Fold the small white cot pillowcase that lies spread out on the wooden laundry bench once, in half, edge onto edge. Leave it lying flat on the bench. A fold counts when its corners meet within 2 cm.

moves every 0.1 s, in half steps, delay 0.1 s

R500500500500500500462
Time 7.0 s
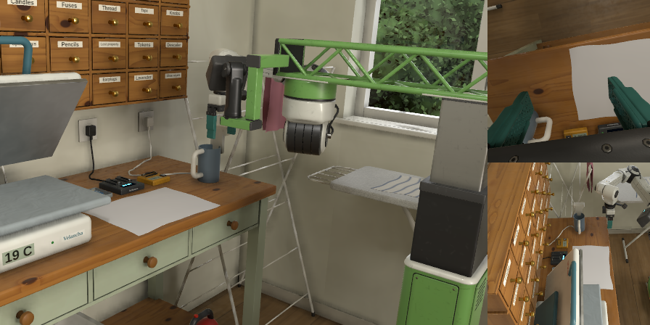C515 R486588664500600500442500419094e560544697

R498508499500510500500
R498520499500524500500
R497536495500534500500
R495550493499536502500
R492558491499536502500
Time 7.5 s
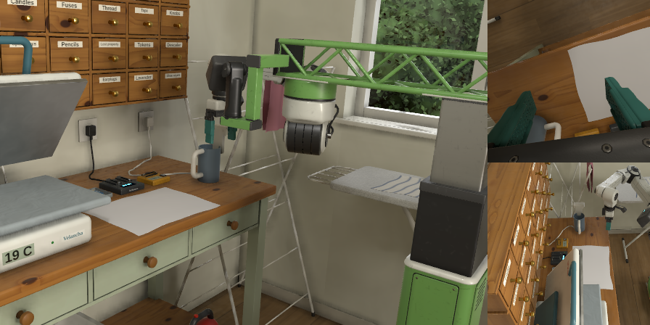C515 R485595664500600500426500433078e560545697

R492560488499536502500
R489558486500538500500
R487558484500538500500
R487552487500536503500
R492542491500536503500
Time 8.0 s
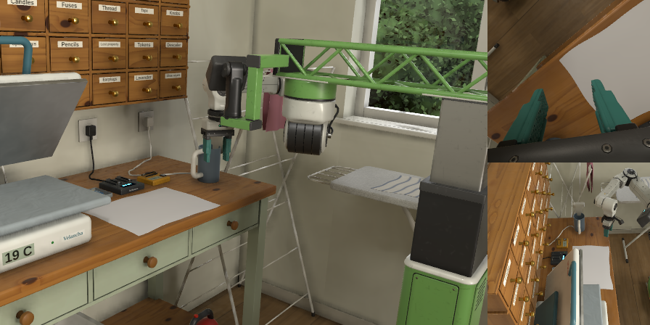C515 R482610660499600500408499461056e556550699

R495532493499536502500
R495524496500536500500
R498514499500528500500
hold
hold
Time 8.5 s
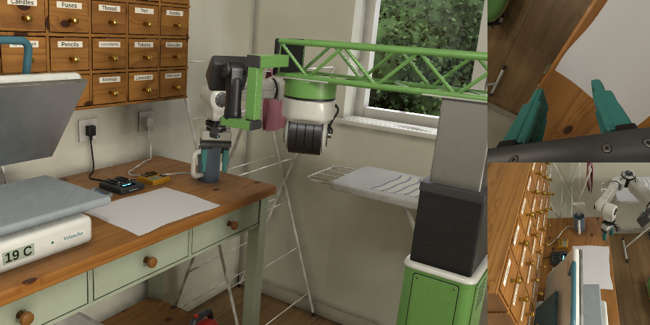C515 R481616659499600500401499486056e554551699

hold
R500522500
R500548500
R502568501
R503574500
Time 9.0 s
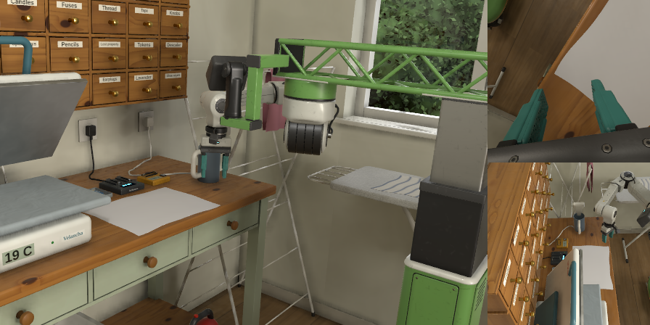C515 R481624660499600500401499486056e553556701

R503566500
R502554501
R502538501
R502528501
R502514501
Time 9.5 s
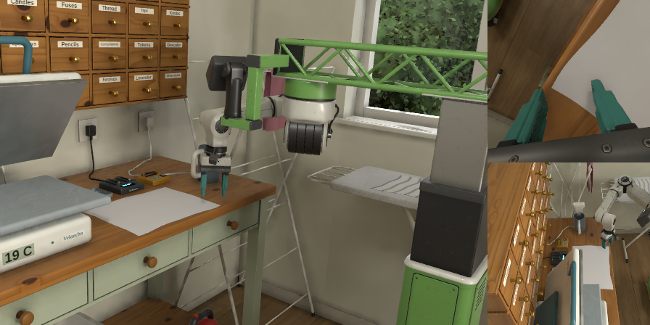C515 R482637660499600500401498486056e552563702

hold
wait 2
R500502500
R500506500
R501510498
R501510498
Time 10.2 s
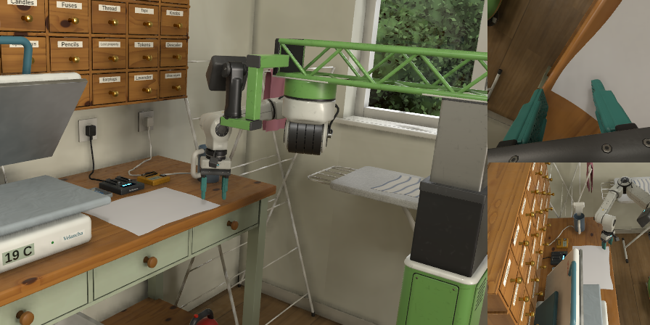C515 R482639660499600500401499486056e552564702

R500510500500502503500
R499512502
R500512500500500500500
R500512500
R500512500
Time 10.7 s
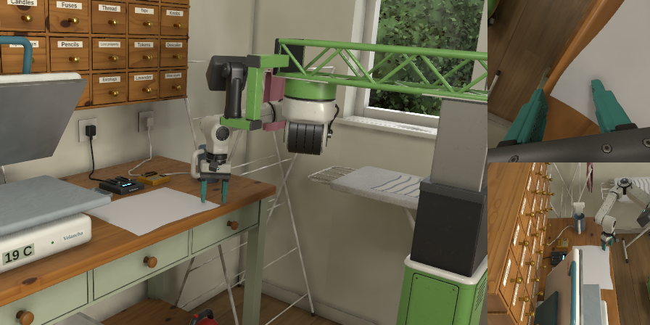C515 R482643660498600500401498486056e552566702

R500510500
R500510500
R500512500
R500512500
R501510498
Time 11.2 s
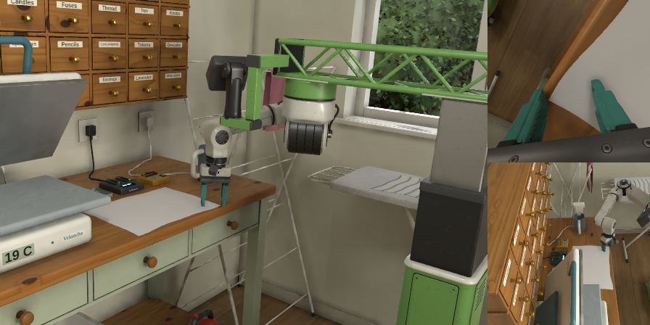C515 R482645660498600500401498486056e552568702

R500500500
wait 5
R501502498
R501504498
hold
hold
R496504499500500500460
R491504498500500500460
R484504497500500500460
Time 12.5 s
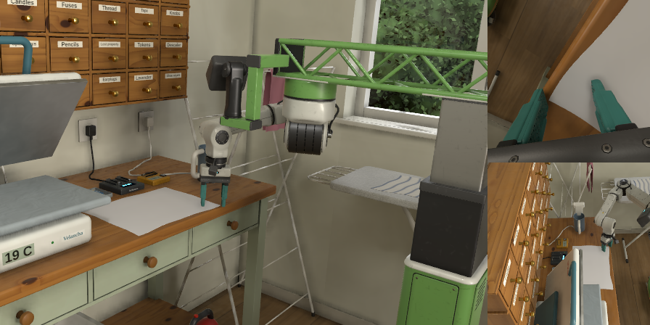C515 R481645660498600500401498486056e551568702

R480504496
R480504496500500500490
R481504498500500500490
R481504498500500500490
R481504498500500500490
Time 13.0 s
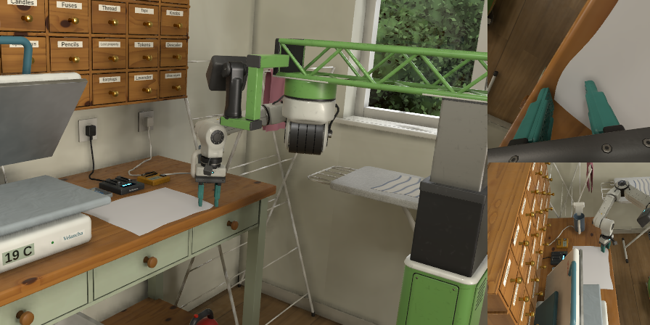C515 R477645659498600500401498486041e546568702

R488504498500500500490
hold
R500504500501500498490
R500504500500500497490
R503504500498500499490
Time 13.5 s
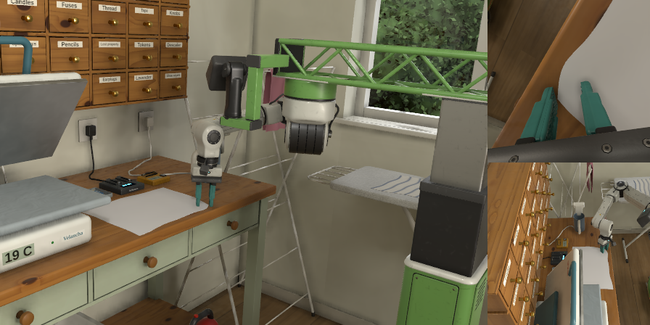C515 R475645659497600500401497486031e545569702

R503504500500500500490
R503504500501500498490
R500504500501500498493
R502504501501502498494
hold
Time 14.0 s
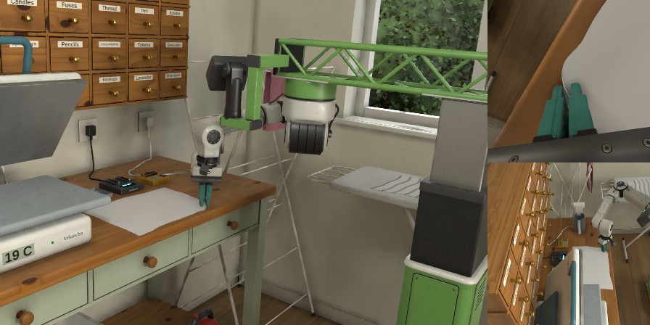C515 R475645659497600500401497486005e544569702

R502504501498500499500
hold
hold
R493484496501496498495
R482462493501490498500
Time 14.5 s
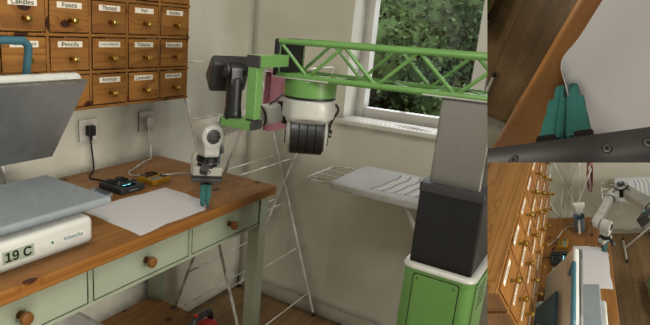C515 R475645659498600499401498486002e544568702

R469436488500480500500
R459422487500472500500
R445424486500468500500
R430436484500468500500
R417462484500466500500
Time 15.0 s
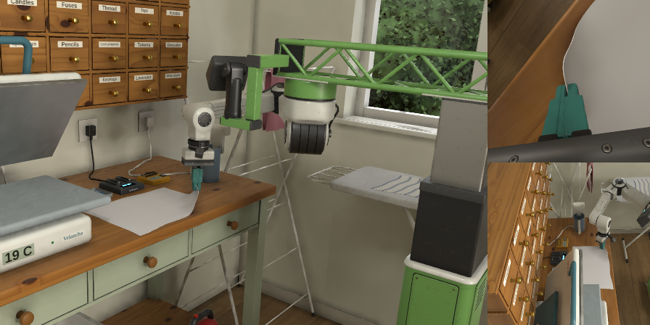C515 R464628656498600499406498465002e532558700

R408486487500466500500
R405506487502466501500
R405516484502468501500
R406524480502468501500
R408528474502468501500
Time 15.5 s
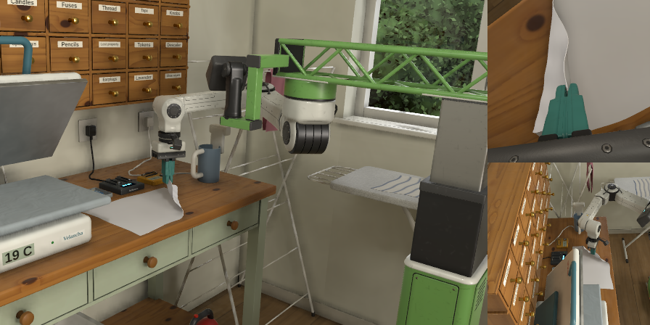C515 R440627652499600499421499439002e509561694

R410524465502466501500
R415518456500466500500
R422508444500466500500
R431496433502468501500
R448484421502468501500
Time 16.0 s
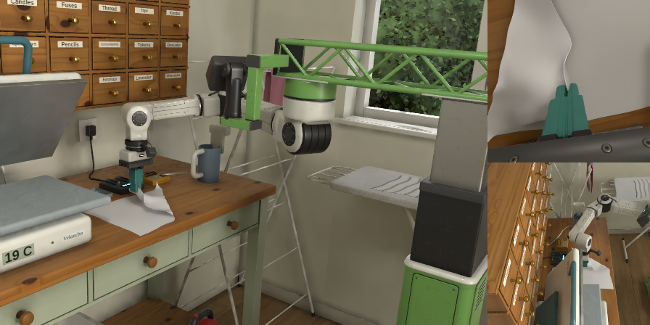C515 R418631640500600499442499418002e487565681

R464476414502466501500
R490470412500466500500
R512470409500468500500
R537474414500468500500
R552484421500466500500
